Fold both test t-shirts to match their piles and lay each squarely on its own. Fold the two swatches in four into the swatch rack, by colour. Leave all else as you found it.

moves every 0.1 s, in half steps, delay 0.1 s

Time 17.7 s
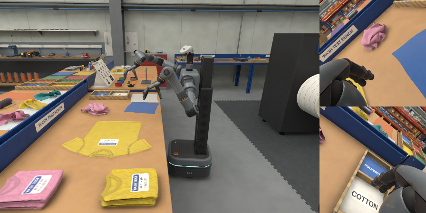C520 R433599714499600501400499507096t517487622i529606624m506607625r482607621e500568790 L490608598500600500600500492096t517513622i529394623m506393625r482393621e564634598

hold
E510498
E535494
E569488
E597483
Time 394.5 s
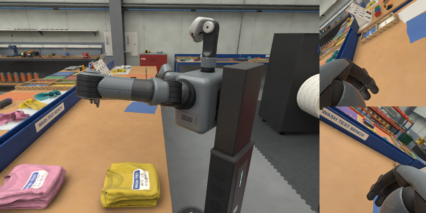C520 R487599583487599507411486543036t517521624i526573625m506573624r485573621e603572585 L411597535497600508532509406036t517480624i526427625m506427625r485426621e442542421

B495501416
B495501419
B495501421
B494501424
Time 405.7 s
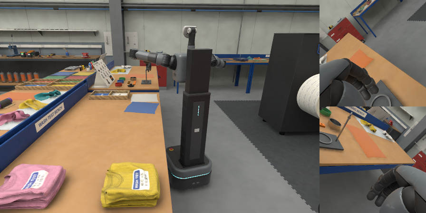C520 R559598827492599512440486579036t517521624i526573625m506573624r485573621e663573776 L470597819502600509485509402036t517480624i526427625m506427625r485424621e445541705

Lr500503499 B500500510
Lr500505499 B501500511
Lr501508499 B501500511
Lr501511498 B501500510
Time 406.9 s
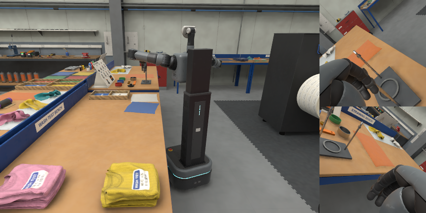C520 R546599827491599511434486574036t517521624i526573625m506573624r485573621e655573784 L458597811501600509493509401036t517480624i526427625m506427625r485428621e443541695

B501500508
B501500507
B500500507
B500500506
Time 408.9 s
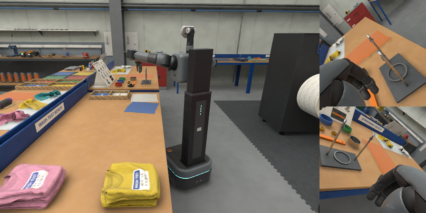C520 R531599825490599510427486566036t517521624i526573625m506573624r485573621e644573792 L445597800500600509504509400036t517480624i526427625m506427625r485427621e442541684

B505500548
L499500497 B506501555
R497500500 B507501561
L498500499 B507501566
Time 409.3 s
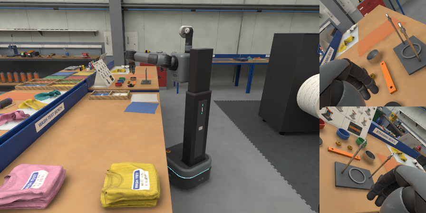C520 R509599818488599509417486554036t517521624i526573625m506573624r485573621e627573803 L427597780498600509519509402036t517480624i526427625m506427625r485427621e443541667

B507501571
B508501576
L500498497 B508501579
R499500498500498500500 B508501581
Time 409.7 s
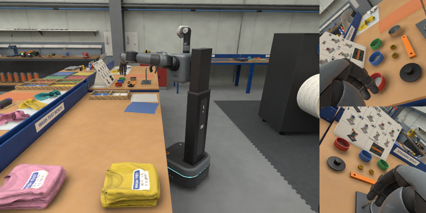C520 R479599804487599506407486535036t517521624i526573625m506573624r485573621e599573815 L408597749497600508540509409036t517480624i526427625m506427625r485427621e448541643

B509501582
B509501582
B508501582
R502498499 B508501581
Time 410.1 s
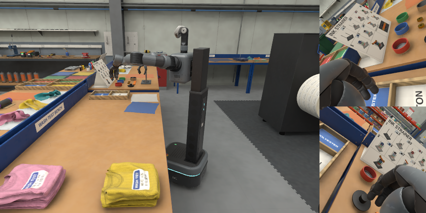C520 R450599780486599502402486510036t517521624i526573625m506573624r485573621e564573821 L395597710495600507561509421036t517480624i526427625m506427625r485427621e460541616

B508501579
B508501576
B507501571
R500500502 B507501566
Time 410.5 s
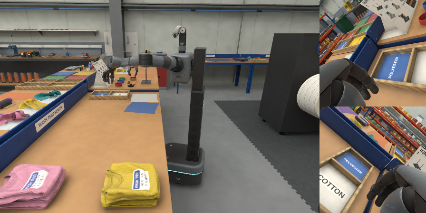C520 R430598752486599499402486487036t517521624i526573625m506573624r485573621e530573818 L392597670493600506578509438036t517480624i526427625m506427625r485427621e478541594

B506501560
R502500502 B506501553
B505501546
L500500504 B504501540
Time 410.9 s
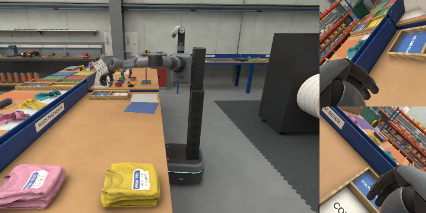C520 R419599728486599497406486470036t517521624i526573625m506573624r485573621e505573810 L396597641492600504588509453036t517480624i526427625m506427625r485427621e495541581

B503501532
R502498502 B502501524
B501501516
R502500504500502500500 L500498504
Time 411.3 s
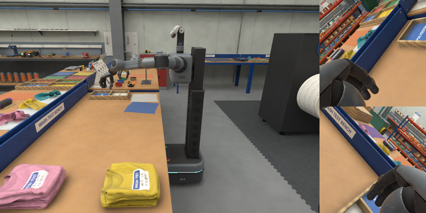C520 R415598715487599495409486461036t517521624i526573625m506573624r485573621e491572803 L401597626492600504592509461036t517480624i526427625m506427625r485427621e506541574

hold
hold
hold
hold
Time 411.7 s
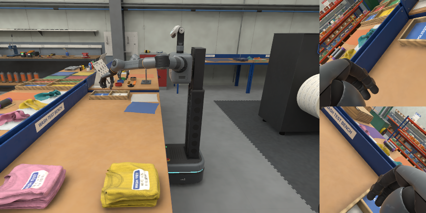C520 R415599715487599495409486462036t517521624i526573625m506573624r485573621e490573803 L401597626492600503592509461036t517480624i526427625m506427625r485427621e506541574

hold
R517506490500504500500 L522506500500498500500 B500500500
R536514477500506498500 L546514499500496500500t500499500
R556520463500510498500 L573522495500494498500
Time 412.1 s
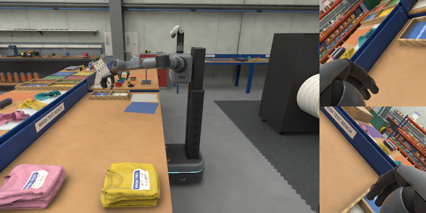C520 R417600713487599496408486463036t517521624i526573625m506573624r485573621e491573803 L404598627492600503592509462036t517480624i526427625m506427625r485427621e507541574

R569524456500514496500 L591528495500492498500
R573530453500516496500 L595534495500492498500
R569532452502516496500i500499500m500499500r500499500 L591536497500492498500m500501500
R565532454502514496500 L585536496500492498500
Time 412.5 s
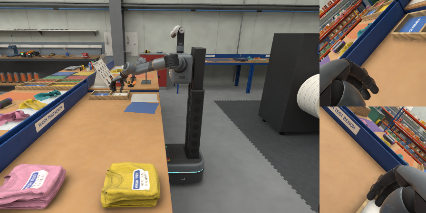C520 R432605704489599497404488473036t517521624i526573625m506573624r485573621e489579799 L423604625492600503594508468035t517479624i526427625m506427625r485427621e521539569

R563532456500514496500 L583536496500492496500
R562532460500514496500e482532458 L579536498500492496500
R556528465500514496500e482526458 L566534498498492498500
R532518479 L538520500
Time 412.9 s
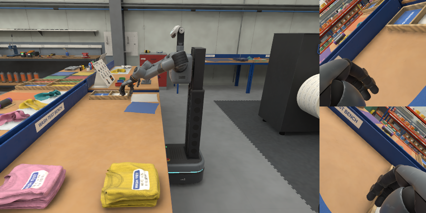C520 R445612695491600499402491484035t517521624i526572625m506572624r485573621e484587790 L440611625494600502596507474035t517479624i526427625m506428625r485427621e535536568

R511508493 L514508499
L500502500
hold
hold
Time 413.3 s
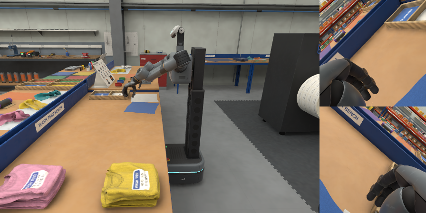C520 R448614693492600499401492486035t517521624i526572625m506572624r485573621e483589787 L443613625494600501597506475035t517479624i526427625m506428625r485427621e538535568

Le500502498
Le502508496
hold
Le502510498
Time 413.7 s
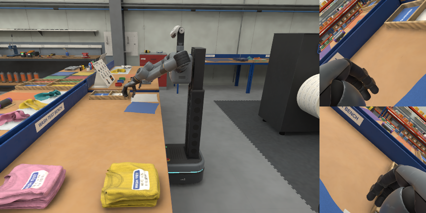C520 R448614693492600499401492486035t517521624i526572625m506572624r485573621e483590787 L443614624494600501597506475035t517479624i526427625m506428625r485427621e538536568

hold
Le504512496
hold
Le504516496
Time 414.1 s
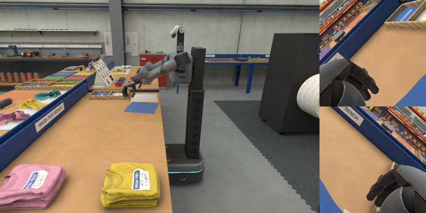C520 R448614693492600499401492486035t517521624i526572625m506572624r485573621e483589787 L443613625494600502597506475035t517479624i526427625m506428625r485427621e538538567

R504502496500502500500t500501500 L504500500t500499500r500501500
R521512486502508498500 L524514498500496498500i500501500
R537524475502512496500 L540524498500492500500e503424526
R543530474500514496500 L548532501500490500500e488408539
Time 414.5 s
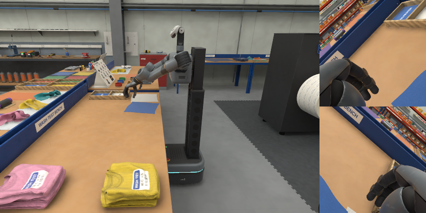C520 R451616691493600500401493490035t517521624i526572625m506572624r485573621e483591785 L446615624494600501597506477034t517478624i526428625m506428625r485428621e539537568

R541532476500516498500i500499500m500499500r500499500 L546536506500492496500e478426536
R538534480500516496500 L538534504500494496500m500501500e482464520
R534534483500514496500 L528534501502494498500e489494505
R530532485500510498500 L522532498502496498500e497516492
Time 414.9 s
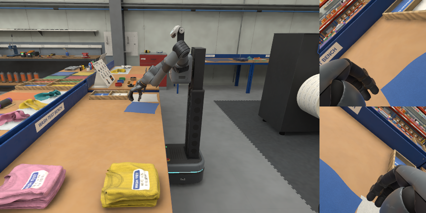C520 R459623687495600501400495501034t517521624i526571625m506572624r485572621e482597776 L456622625496600500598504482033t517478624i526428625m506428625r485428621e537522574

R527532487500506500500 L520532498e499524490
R523532488500504500500 L518532500e497524490
R521534490500504500500 L516534502e495528489
R519534490500506500500 L514532501500498500500
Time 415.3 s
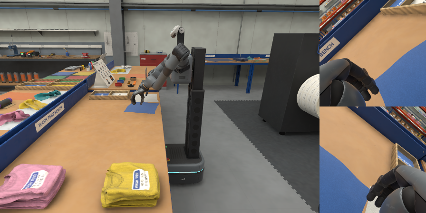C520 R465630684496600501400495506033t517521624i526571625m506571624r485572621e483602771 L460630625496600501599504484033t517478624i526428625m506429624r485428621e536526572

R519532490 L510532499
R517530490500504498500 L508532501
R513532493500506498500 L508530501
R506526497500504500500 L506524503
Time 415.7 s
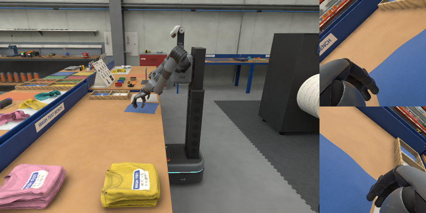C520 R469637681496600501401496510033t517521624i526571625m506571624r485572621e485605768 L462637625496600501599504484033t517478624i526428625m506429624r485428621e532529572

R502518500 L504518502e475494510
R502510500 L502510500
R500504502500502500500
R500500500
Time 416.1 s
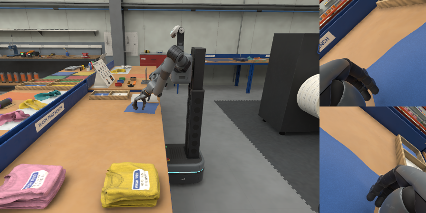C520 R470641681496600501401496511033t517521624i526571625m506571624r485572621e487607768 L463640625496600501599504485033t517478624i526428625m506429624r485428621e527529573

hold
hold
hold
R500504500 L498506502
R500510498 L498512502e477496510
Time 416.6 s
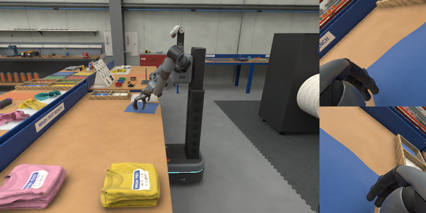C520 R469641681496600501401496512033t517521624i526571625m506571624r485572621e487607768 L463640625496600501599504484033t517478624i526428625m506429624r485428621e528529573

R500514498 L500516502e473496511
R500518498 L500518502e473500511
R500518500 L500518502e475502510
R500516500 L500516500e477502510
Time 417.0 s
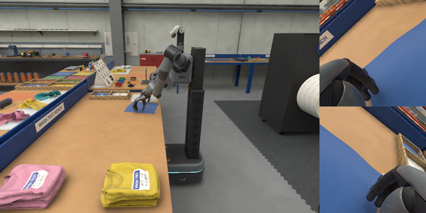C520 R469643681496600502401496512033t517521624i526571625m506571624r485572621e487607767 L462643625496600501599504484033t517478624i526428625m506429624r485428621e522528576

R500512500 L500512502e481500508
R500508500 L498508500e485498509
Le489500507
L498508498
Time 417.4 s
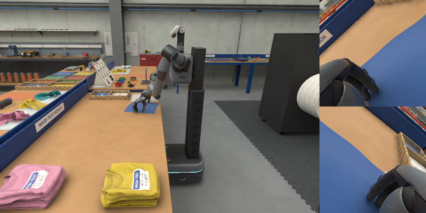C520 R470645681496600501401496512033t517522624i526571625m506571624r485572621e488608768 L462645626496600501599504484033t516478623i526428625m506429624r485428621e518528578

hold
L500508498t502499500
Rt500502500i500498500m500498500r500498500 Lt501497500i500502500m500502500r500502500
Rt500504499m500499500r501494500 Lt501496500m500501500r501506500
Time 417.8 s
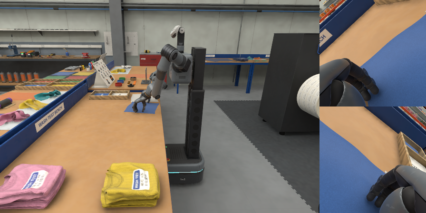C520 R470645681496600501401496512033t517522624i526571625m506571624r485572621e488608768 L462645626497600501599504484034t516479623i526428625m506429624r485428621e518528578

Rt500502500m500498500r500498500 Lt502489498i500506499m500503499
Rt501505499i500497499r500496500 Lt502480496i499510498m500505499r500504500
Rt500501500i500498500m500498500r500499500 Lt502482496m500505499r500503500
Rt500503500i500498500m500499500r500496500 Lt502482494i499510497m500507498r500503500
